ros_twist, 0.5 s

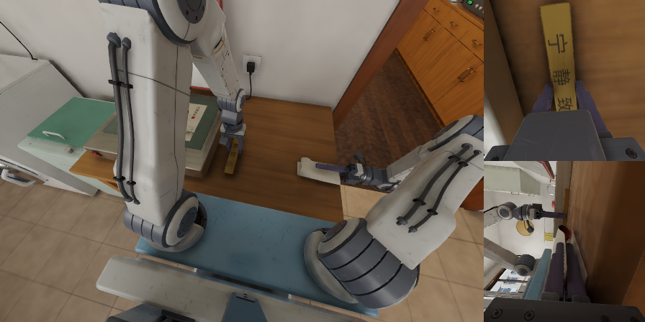R 598 -205 797, 0 100 0, -1 0 -100, 2. L 602 128 802, 0 0 -100, 1 -100 0, 35. Camera 228 15 1335, 52 12 -85, 22 -98 0

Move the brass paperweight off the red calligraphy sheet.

right_twist: {linear: {x: 0.000, y: 0.000, z: 0.000}, angular: {x: 0.00, y: 0.00, z: 0.00}}
right_gripper: {position: 0.000}
left_twist: {linear: {x: -0.017, y: -0.155, z: 0.103}, angular: {x: 0.01, y: 0.01, z: -0.49}}
left_gripper: {position: 0.025}
